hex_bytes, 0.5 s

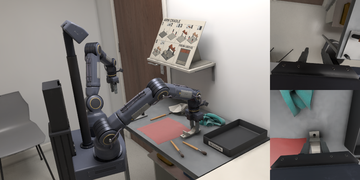R 265 887 1586, 0 100 0, 52 0 -85, 32. L -242 793 2116, 0 100 -1, 53 0 -85, 43. Base. Camera 913, -4 35 93, 99 11 0

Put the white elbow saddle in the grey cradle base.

6A66316148028105F8FFD8008008008008008009AE800800800
